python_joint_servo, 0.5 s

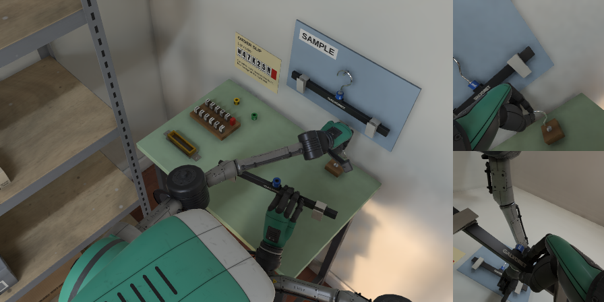R joints 83 31 -111 118 -66 -101 100, 507 -14 161, 100 4 3, -3 6 100, 18, tips 14 21 124, 20 55 126, 4 55 126, -13 54 122, -28 49 109. L joints 94 -1 -76 44 42 -47 41, 761 -83 106, 32 -9 -94, -90 26 -34, 0, tips 15 -40 124, 16 -54 125, 7 -44 71, -10 -40 63, -21 -39 56. Torso joints 196. Base. Camera -115 -176 1144, 54 29 -79, 48 -88 0
right.servo_j([1.447, 0.549, -1.939, 2.053, -1.153, -1.754, 1.753])
right.gripper.move(0.018)
right.move_thumb(0.014, 0.021, 0.124)
right.move_index(0.020, 0.055, 0.126)
right.move_middle(0.004, 0.055, 0.126)
right.move_ring(-0.013, 0.054, 0.122)
right.move_little(-0.028, 0.049, 0.109)
left.servo_j([1.643, -0.024, -1.333, 0.776, 0.738, -0.817, 0.711])
left.gripper.move(0.000)
left.move_thumb(0.015, -0.040, 0.124)
left.move_index(0.016, -0.054, 0.125)
left.move_middle(0.007, -0.044, 0.071)
left.move_ring(-0.010, -0.040, 0.063)
left.move_little(-0.021, -0.039, 0.056)
torso.move(0.196)
base.move(0.000, 0.000, 0.000)

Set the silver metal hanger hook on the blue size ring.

right.gripper.move(0.004)
right.move_thumb(0.016, 0.050, 0.115)
right.move_index(0.020, 0.037, 0.119)
right.move_middle(0.004, 0.049, 0.123)
right.move_ring(-0.012, 0.051, 0.121)
right.move_little(-0.027, 0.048, 0.109)
left.gripper.move(0.001)
left.move_thumb(0.017, -0.054, 0.120)
left.move_index(0.019, -0.039, 0.120)
left.move_middle(0.007, -0.044, 0.065)
left.move_ring(-0.010, -0.041, 0.058)
left.move_little(-0.021, -0.040, 0.052)
